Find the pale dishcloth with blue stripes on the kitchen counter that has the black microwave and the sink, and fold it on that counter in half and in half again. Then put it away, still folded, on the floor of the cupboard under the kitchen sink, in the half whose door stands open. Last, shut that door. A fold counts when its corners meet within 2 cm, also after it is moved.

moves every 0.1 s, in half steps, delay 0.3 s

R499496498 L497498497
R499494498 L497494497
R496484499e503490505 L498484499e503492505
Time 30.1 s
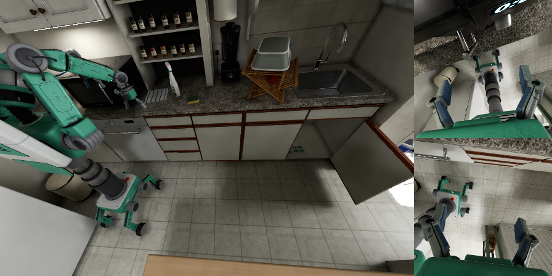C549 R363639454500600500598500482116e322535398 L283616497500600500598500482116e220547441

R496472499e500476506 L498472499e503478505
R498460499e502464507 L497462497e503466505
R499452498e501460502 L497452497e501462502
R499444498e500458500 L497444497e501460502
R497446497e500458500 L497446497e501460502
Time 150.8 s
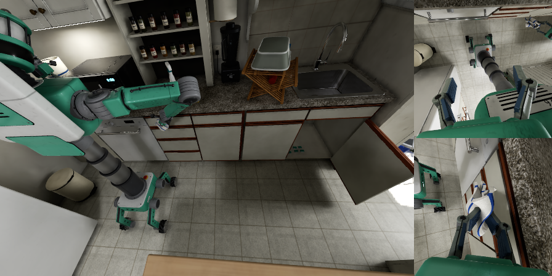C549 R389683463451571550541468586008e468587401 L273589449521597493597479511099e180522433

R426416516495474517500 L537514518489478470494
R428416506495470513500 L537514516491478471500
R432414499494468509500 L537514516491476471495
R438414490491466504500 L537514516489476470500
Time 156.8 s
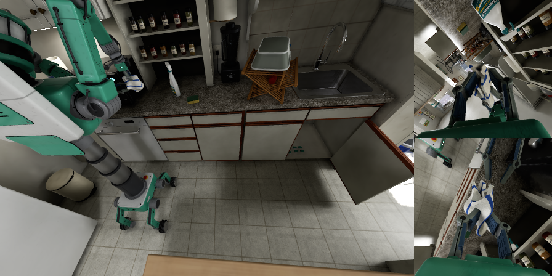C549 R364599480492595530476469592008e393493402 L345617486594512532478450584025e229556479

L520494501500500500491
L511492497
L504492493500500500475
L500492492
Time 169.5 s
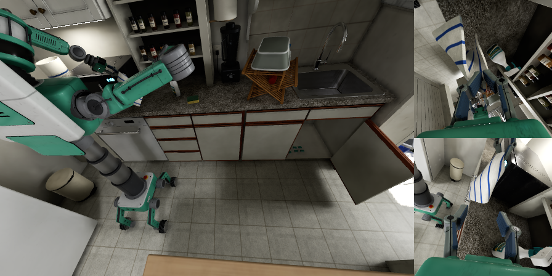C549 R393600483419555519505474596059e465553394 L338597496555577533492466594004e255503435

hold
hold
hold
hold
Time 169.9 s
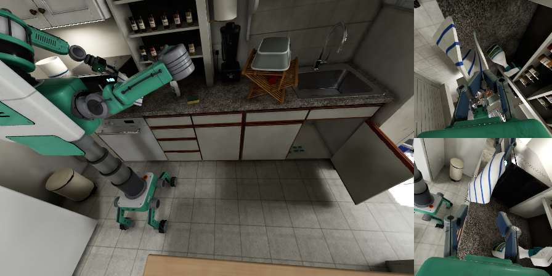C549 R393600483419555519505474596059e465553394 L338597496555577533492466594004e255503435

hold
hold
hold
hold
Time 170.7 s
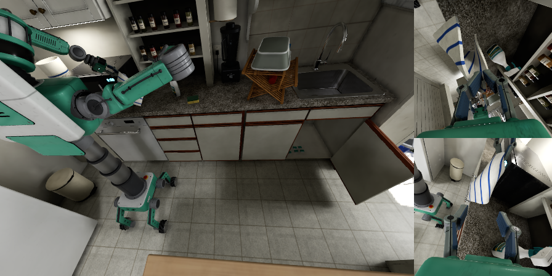C549 R393600483419555519505474596059e465553394 L338597496555577533492466594004e255503435

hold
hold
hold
Le519500492
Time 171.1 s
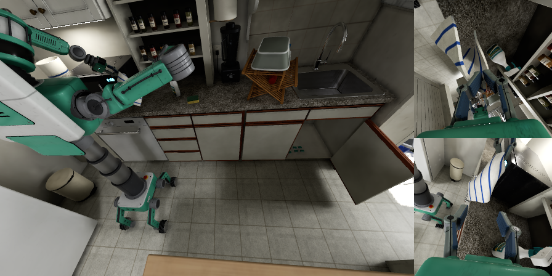C549 R393600483419555519505474596059e465553394 L338597496555577533492466594004e255503435

L497498497
Le526500486
hold
Le530500481
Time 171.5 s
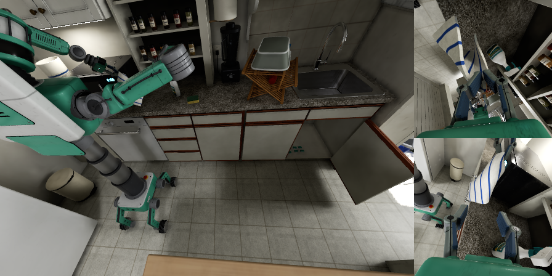C549 R393600483419555519505474596059e465553394 L338597496555577533492466594004e255503434

Le535500478
Le537500477
Le537502477
Le542504472
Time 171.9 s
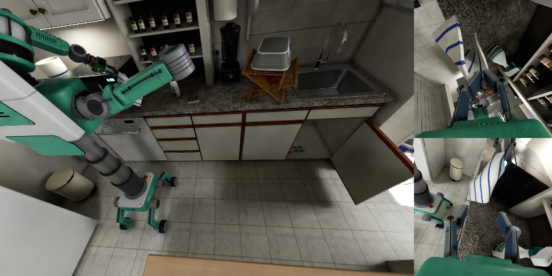C549 R393600483419555519505474596059e465553394 L338597495555577533492466594004e259502431

L496498499502500501500e550506468
L500496500506502500500
L505494505515504500500
L508492510521506499500
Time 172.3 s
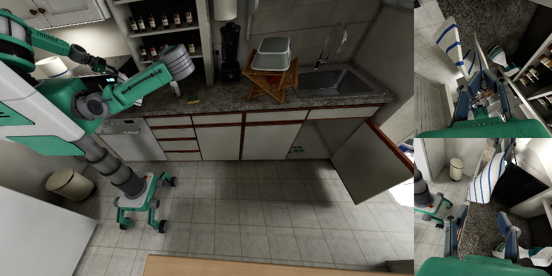C549 R393600483419555519505474596059e465553394 L338597496555577533492466594004e265502426

L509490513529510501500
L511488513533512500500
L512486516533512500500
L512486518533510500500
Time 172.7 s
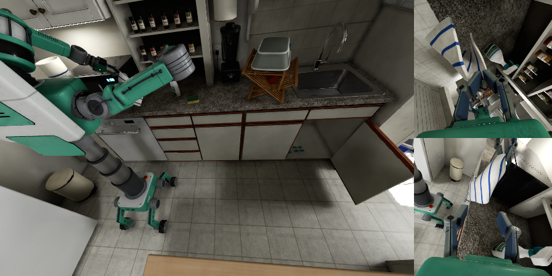C549 R393600483419555519505474596059e465553394 L339596497556574538495457590004e263502428

L515486514533510500500
L515486512533510498500
L515486514533512498500
L515486514533512500500
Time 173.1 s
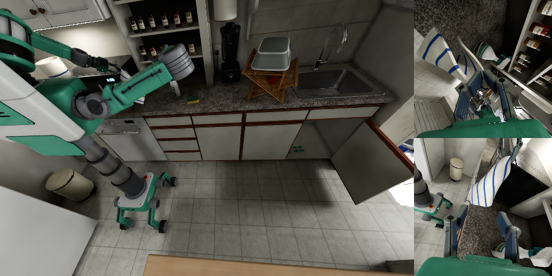C549 R393600483419556519505474596059e465553394 L342594501558564550502437578004e248508445

L512488516533510500500
L510490511528506503500
L506496510521500507500
L502500507509490513500
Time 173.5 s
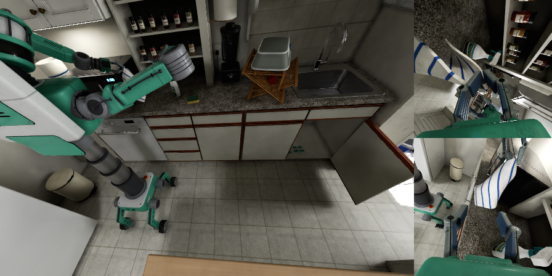C549 R393600483419555519505474596059e465553394 L346592504563551559508421560004e244515454

L499504504499482518500
L497504503494476523500
L495506503492476525500e590472426
L493506502492476523500e574490447
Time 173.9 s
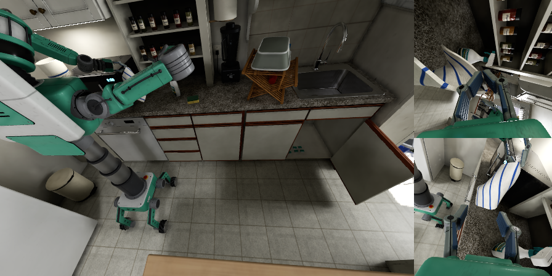C549 R393600483419555519505474596058e465553394 L348592507560545566513413548003e249516454

L493506504492476523500e557504471
L493506502494482517500
L494504498496490509500
L492500498499496504500
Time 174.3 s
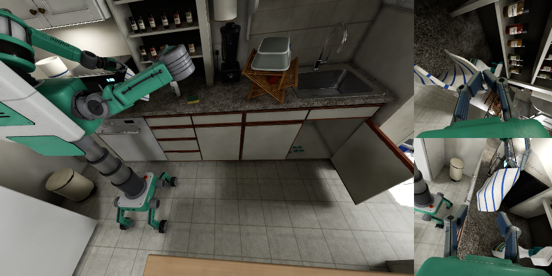C549 R393600483419555519505474596059e465553394 L348593508540557572518418555003e265509440

L495496497499498502500
hold
hold
hold
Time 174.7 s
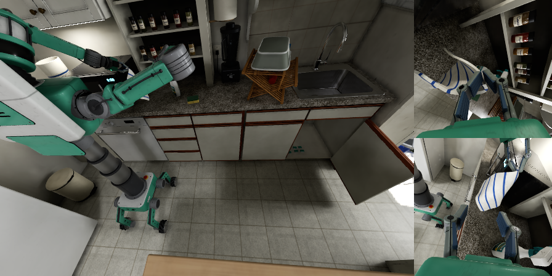C549 R393600483419555519505474596059e465553394 L347594509528562573520422559003e270510437

hold
hold
hold
hold
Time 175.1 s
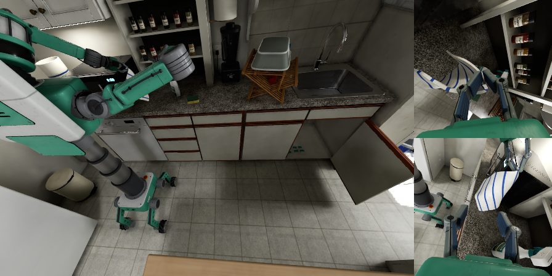C549 R393600483419555519505474596059e465553394 L347594509528563573520422559003e270510437

hold
hold
hold
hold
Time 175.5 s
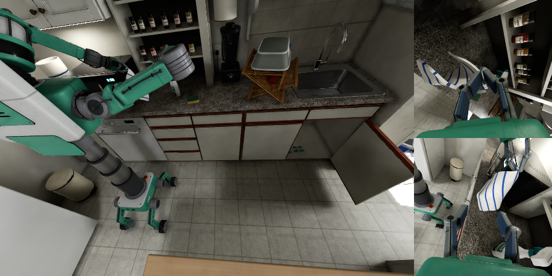C549 R393600483419555519505474596059e465553394 L347594509528563573520422559003e270510437

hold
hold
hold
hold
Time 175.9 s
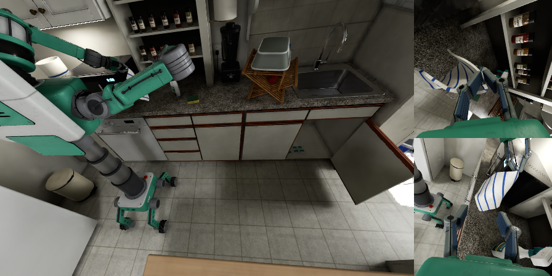C549 R393600483419555519505474596059e465553394 L347594509528563573520422559003e270510437

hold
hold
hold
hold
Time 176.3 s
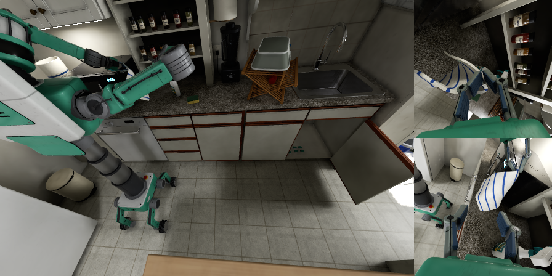C549 R393600483419555519505474596059e465553394 L347594509528563573520422559003e270510437

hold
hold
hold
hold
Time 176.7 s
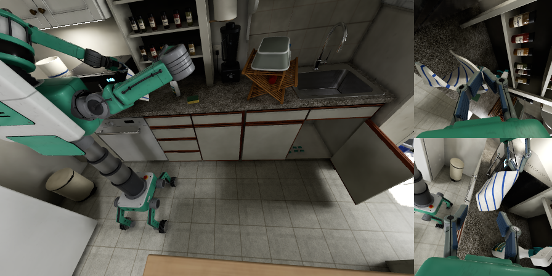C549 R393600483419555519505474596059e465553394 L347594509528563573520422559003e270510437

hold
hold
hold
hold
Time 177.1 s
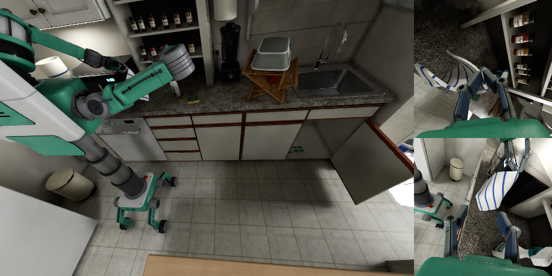C549 R393600483419555519505474596059e465553394 L347594509528563573520422559003e270510437

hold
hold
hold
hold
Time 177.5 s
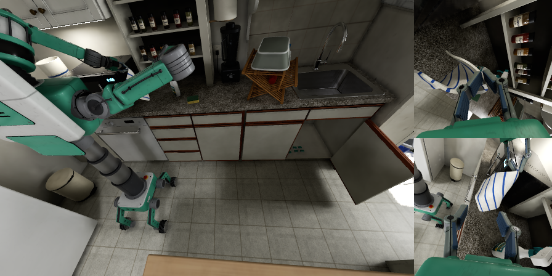C549 R393600483419555519505474596059e465553394 L347594509528563573520422559003e270510437

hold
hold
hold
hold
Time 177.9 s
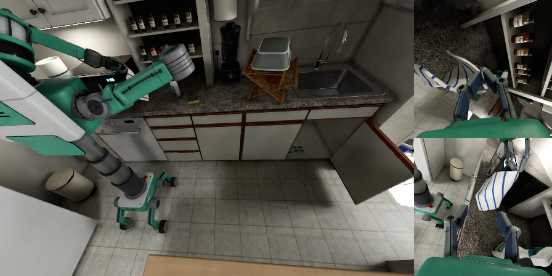C549 R393600483419555519505474596059e465553394 L347594509528563573520422559003e270510437

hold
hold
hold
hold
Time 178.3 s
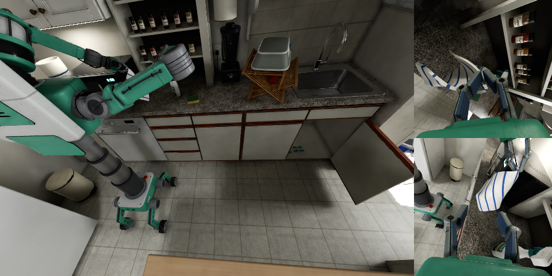C549 R393600483419555519505474596059e465553394 L347594509528563573520422559003e270510437

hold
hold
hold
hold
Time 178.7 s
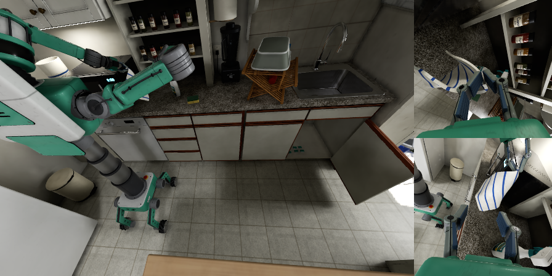C549 R393600483419555519505474596059e465553394 L347594509528563573520422559003e270510437

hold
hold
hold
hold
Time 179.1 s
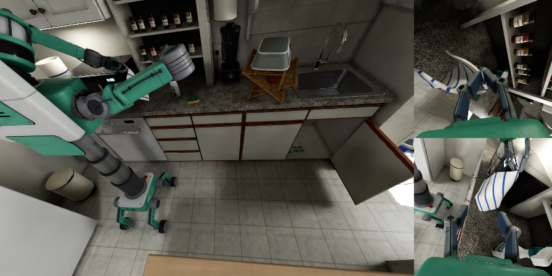C549 R393600483419555519505474596059e465553394 L347594509528563573520422559003e270510437

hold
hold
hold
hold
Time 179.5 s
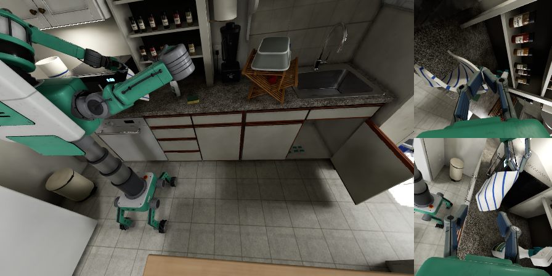C549 R393600483419555519505474596059e465553394 L347594509528563573520422559003e270510437

R503498497494506498503 L498498501501508504500e492510523
R509500496490514497505 L498498506502516509500e477518540
R515502498485520496500 L497500512505522514500e469522548
R518504496480524497507 L496498515506528518500e469524548
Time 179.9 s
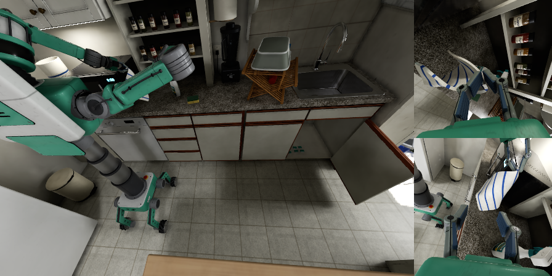C549 R393600483419555519505474596059e465553394 L347594509528563573520422559003e270510437

R521504497478526496500 L498498516505530520500e478520536
R521504497479526494500e490470491 L500498516505532520500
R522504495477526494500e485460494 L500498515505532520500
R522504495479526494504e493482494 L498498514505532520500
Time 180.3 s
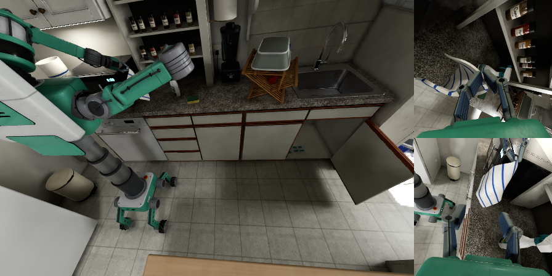C549 R397601483423559524518484597066e465550391 L347595512532564570536423553003e263513446

R520506495478526496500e513532489 L498500516507532520500
R521506497478526496503e523560490 L500500516507532520500
R525506498479526494500e520556493 L502500515505530520500
R525506498477528494500e514540495 L500498515505530520500
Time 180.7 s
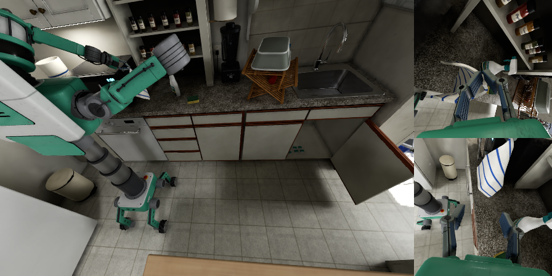C549 R402603483430566528536499593070e463544389 L348595515538567564558429540003e260515450

R521504497477528494500e506522500 L496498515506532518500
R520504495479526494504e502510501 L496500515505532520500
R520504495478526496500e499500502 L496498515507532520500
R520506495478526496500e498496506 L498498514507532520500
